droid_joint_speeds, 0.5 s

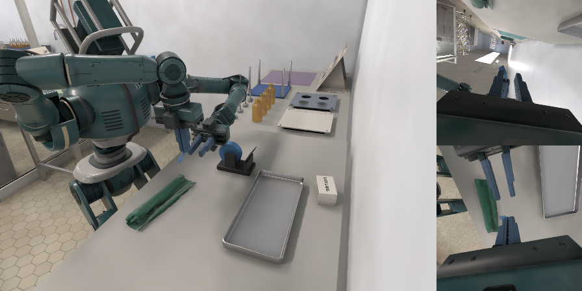R joints 131 20 -115 89 -48 80 -47, 446 -52 1093, -3 10 -100, 97 26 0, 2. L joints 76 55 -85 122 -45 10 124, 431 4 1048, 26 -96 -12, 96 26 0, 24. Torso joints 354. Base. Camera 933 -485 1440, -57 67 -48, 77 63 -5

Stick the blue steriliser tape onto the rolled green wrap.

[0.00, 0.00, 0.00, 0.00, 0.00, 0.00, 0.00, 0.97, 0.00, 0.00, 0.00, 0.00, 0.00, 0.00, 0.00, 0.79, 0.000, 0.000, 0.000, 0.000]
